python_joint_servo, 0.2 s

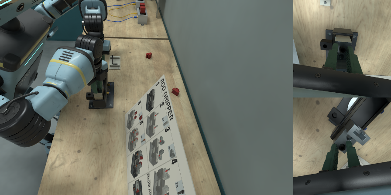R joints 136 31 -87 106 -74 97 -73, 461 -112 143, 0 0 -100, 51 86 0, 19. L joints 154 22 -107 107 -62 79 167, 439 58 143, 1 0 -100, 100 0 1, 19. Torso joints 357. Base. Camera 644 -619 694, 5 65 -75, 100 3 9
right.servo_j([2.372, 0.548, -1.522, 1.858, -1.296, 1.689, -1.278])
right.gripper.move(0.019)
left.servo_j([2.680, 0.384, -1.859, 1.860, -1.077, 1.381, 2.922])
left.gripper.move(0.019)
torso.move(0.357)
base.move(0.000, 0.000, 0.000)

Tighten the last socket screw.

right.servo_j([2.371, 0.548, -1.523, 1.859, -1.297, 1.688, -1.275])
left.servo_j([2.679, 0.384, -1.858, 1.861, -1.078, 1.382, 2.916])
left.gripper.move(0.020)
